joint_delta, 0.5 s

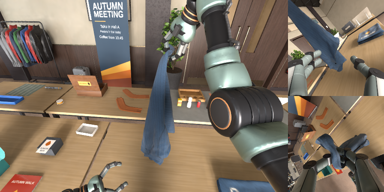R joints 96 -13 45 15 -111 153, 691 -33 1557, 41 33 -85, -53 -67 -52, 0, tips 0 -6 143, 12 8 144, -12 9 145. L joints -9 16 84 117 -60 -62, 479 151 1050, 55 -83 2, -60 -41 -69, 74, tips 0 46 146, 12 -45 147, -12 -45 147. Torso joints 916. Base. Head 6 32. Camera 144 10 1700, 85 8 -53, 10 -100 0

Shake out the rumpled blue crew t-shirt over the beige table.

R498480520462502578500t500519489i500485493m500485492 L510461461498487653492t500496500i500504500m500504500 B500500500
